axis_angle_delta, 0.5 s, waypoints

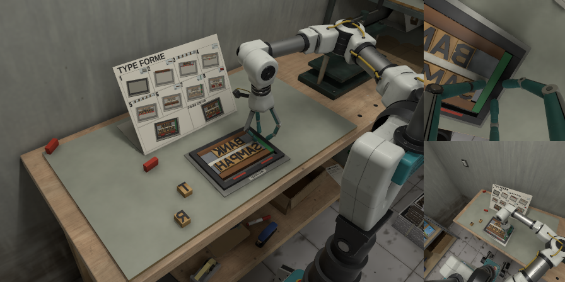R 433 -72 54, -2 -18 -98, -9 -98 18, 33, tips 0 -23 199, 20 11 199, -20 12 199. Base. Camera -118 701 854, 53 -52 -67, -66 -75 5

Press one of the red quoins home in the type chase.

position: 0.5 -0.4 3.7; rotation: 0.31 -0.02 -0.95 3.7; gripper: 3.7; thumb: 0.0 -0.2 0.1; index: 0.2 0.1 0.1; middle: -0.2 0.1 0.0
base: 0.0 0.0 0.0
